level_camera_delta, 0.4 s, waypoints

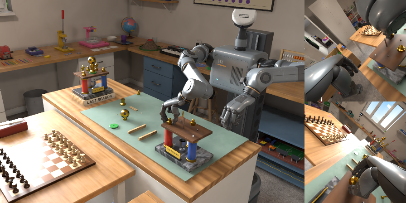R 95 624 1189, -2 100 2, -78 -3 62, 30, tips 17 23 123, 26 69 125, 6 70 124, -13 40 66. L 336 547 1020, 0 100 0, 89 0 47, 35, tips 17 -21 123, 26 -72 124, 6 -72 124, -13 -40 66. Base. Camera 799, 1 40 91, 100 -2 0

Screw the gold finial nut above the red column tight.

R499500500500437500500t500500500i500500500m500500500r500500500 L500500500500500500499t500500500i500500501m500499500r500500500
